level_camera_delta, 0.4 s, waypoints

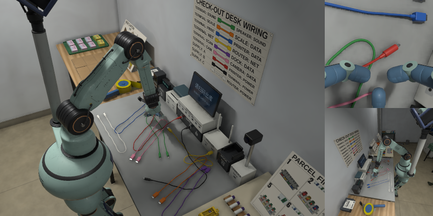R -50 1064 1248, 4 87 50, 88 -26 39, 24, tips 0 -20 132, 17 10 133, -17 10 132. Base. Camera 1112, 0 63 77, 100 0 0

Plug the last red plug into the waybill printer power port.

R501504504500504501501t500500500i500500500m500500500
